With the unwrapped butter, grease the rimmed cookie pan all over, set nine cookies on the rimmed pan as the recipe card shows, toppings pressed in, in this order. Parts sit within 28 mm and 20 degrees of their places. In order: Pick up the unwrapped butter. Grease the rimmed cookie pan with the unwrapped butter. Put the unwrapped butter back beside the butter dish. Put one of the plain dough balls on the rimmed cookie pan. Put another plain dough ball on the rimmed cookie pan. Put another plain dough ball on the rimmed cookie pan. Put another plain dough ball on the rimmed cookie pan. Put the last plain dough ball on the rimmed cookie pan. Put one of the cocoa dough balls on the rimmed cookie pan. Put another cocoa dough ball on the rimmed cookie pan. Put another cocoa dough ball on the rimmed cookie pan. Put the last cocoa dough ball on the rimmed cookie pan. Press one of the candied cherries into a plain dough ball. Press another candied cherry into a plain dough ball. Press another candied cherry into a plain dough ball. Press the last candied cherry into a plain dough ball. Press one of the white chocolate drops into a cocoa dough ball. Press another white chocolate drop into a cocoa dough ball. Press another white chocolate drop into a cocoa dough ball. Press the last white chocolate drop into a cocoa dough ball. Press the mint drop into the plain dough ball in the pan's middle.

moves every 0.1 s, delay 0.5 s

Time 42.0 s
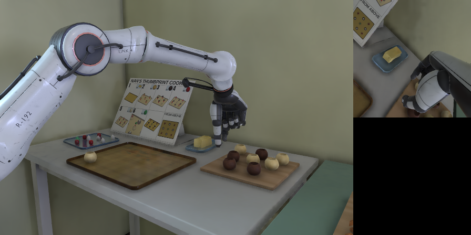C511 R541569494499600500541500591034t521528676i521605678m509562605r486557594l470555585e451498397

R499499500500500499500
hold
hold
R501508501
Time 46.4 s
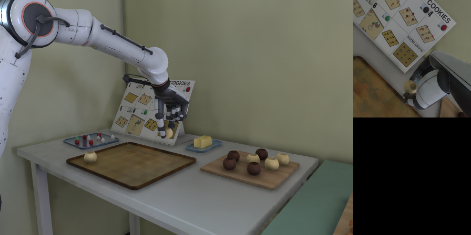C511 R487566511501600501542499591022t521536677i521594678m509564590r486560580l469560572e424482392

R465520505500500501500
R478525503
R490523501
R498515499
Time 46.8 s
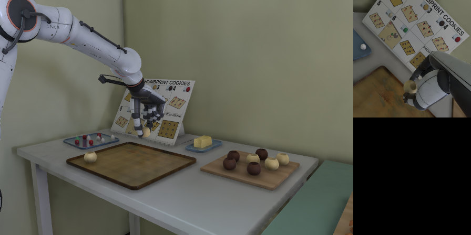C511 R464567516501600501542499591022t521536677i521594678m509564590r486560580l469560572e416480390

R501509499
R501505498t500507499i501494499
R500502498t501500500i500499500
R500500499t500499500i500501500
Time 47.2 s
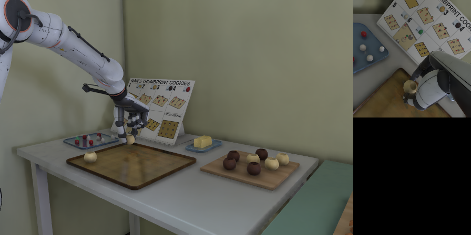C511 R451576519501600500543499590022t521536677i521594678m509564590r486560580l469560572e412480391

Rt500498500i500502500
Rt500498500i500502500
Rt500497500i500503500
Rt500493500i500508500m500499506r500499502l501497503
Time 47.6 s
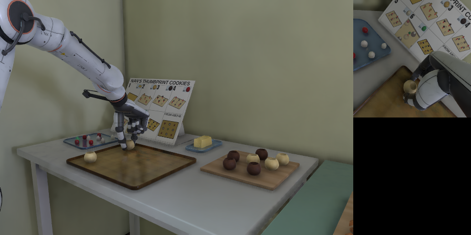C511 R451581519501600500542499591022t521535677i521594678m509564590r486560580l469560572e413480393

Rt500495500i500508500m500499508r500497509l500498504
Rm500500508l501497508
R501499498m500500508r500499505l500500505
Rm500499507r500500503l501499503
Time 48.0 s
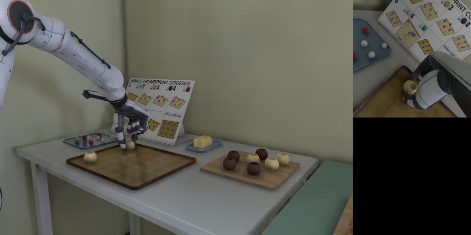C511 R451581519501600501542499591026t521533677i521597678m509564590r486560580l469560572e413481393

Rm500499506r500500503l500500502
Rl501500502
Rr500500503l501500502
R500497498r500500503l501500502
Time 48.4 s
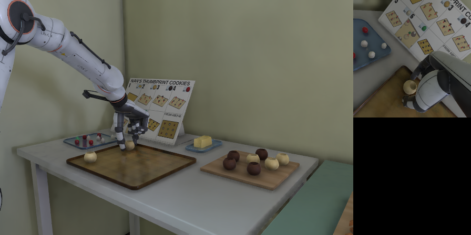C511 R451581519500600501542499591035t521528677i521605678m509563598r486557588l469556578e413481393

R501487497l500500502
R506476495l500499502
R519471490500499500500
R532474483500498500500
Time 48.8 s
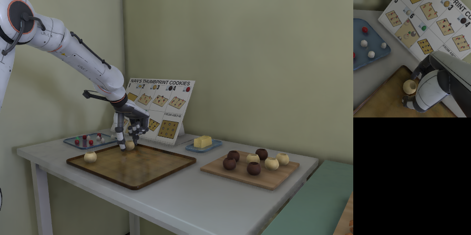C511 R451581519500600501542499591035t521527677i521605678m509562605r486557591l469556581e413480393

R542484479500497500500
R547493477500497500500
R550498476500497501500
R551499476500497500500
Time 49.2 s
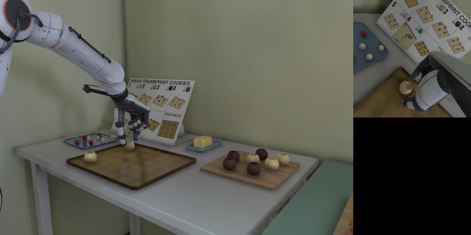C511 R453574517501600501542499591035t521527677i521605678m509562605r486557594l469556584e413480391

R550500477500497500500
R549501477500497500500
R548501476500497499500
R548499475500497499500
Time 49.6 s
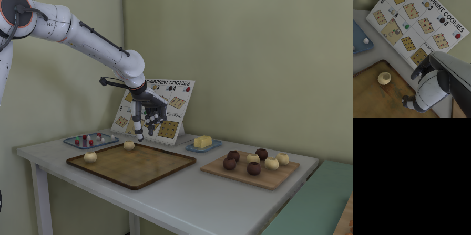C511 R471568509501600501538499592035t521527677i521605678m509562605r486557594l469555584e416478386

R548498474499497500500
R549498474499498500500
R550499474500498500500
R551499474500497499500
